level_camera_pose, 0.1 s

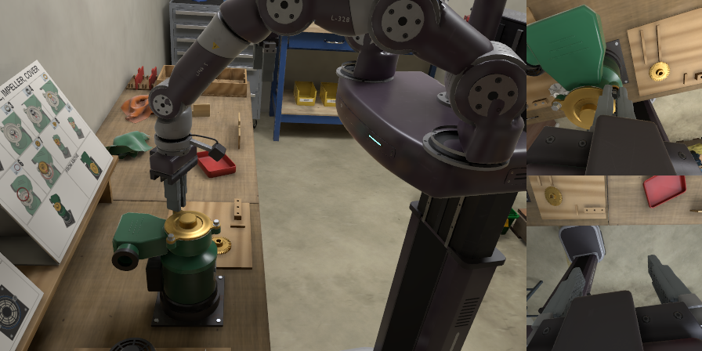R 20 341 1124, 0 100 0, -23 0 97, 94. L -145 512 750, 0 100 0, 39 0 92, 9. Base. Camera 732, 3 50 86, 100 -6 0
R505585531500600500477500597094 L464628438500600500539500592009 B500500500

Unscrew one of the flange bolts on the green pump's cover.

L464628438500600500494500600000
